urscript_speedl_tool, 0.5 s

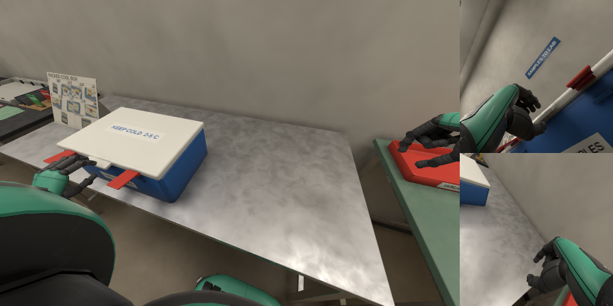R 404 254 241, -13 98 15, -26 -17 95, 14, tips 15 26 125, 15 68 126, 7 43 74, -10 40 66, -22 39 60. L -427 347 293, 6 46 89, -16 88 -44, 28, tips 15 -25 125, 21 -68 125, 4 -68 125, -12 -68 121, -28 -71 109. Base. Head 20 40. Camera 1345, -2 70 72, 100 3 0

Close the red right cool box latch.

speedl(in_tool([0.000, 0.000, 0.000, 0.00, 0.00, 0.00]), a=5) # right
rq_move(217) # right
set_thumb([0.000, 0.000, 0.000]) # right
set_index([0.000, 0.000, 0.000]) # right
set_middle([0.000, 0.000, 0.000]) # right
set_ring([0.000, 0.000, 0.000]) # right
set_little([0.000, 0.000, 0.000]) # right
speedl(in_tool([0.022, -0.044, -0.062, -0.06, 0.35, 0.09]), a=5) # left
rq_move(180) # left
set_thumb([0.000, 0.000, 0.000]) # left
set_index([0.000, 0.000, 0.000]) # left
set_middle([0.000, 0.000, 0.000]) # left
set_ring([0.000, 0.000, 0.000]) # left
set_little([0.000, 0.000, 0.000]) # left
set_base([0.000, 0.000, 0.000])
set_head([0.00, 0.00])
